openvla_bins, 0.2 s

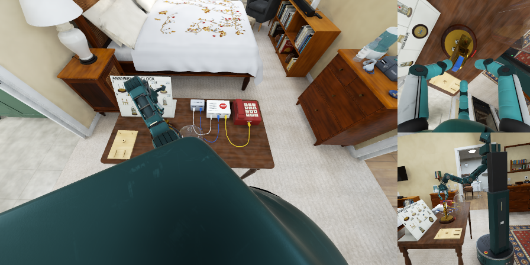R -249 -117 752, 3 52 85, 13 84 -52, 52, tips 0 -35 152, 30 17 152, -29 17 153. Base. Head 64 60. Camera 860, 0 -50 -87

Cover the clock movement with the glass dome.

143 134 114 140 141 149 89 128 128 128 128 128 128 128 128 128 128 128 128 128 128
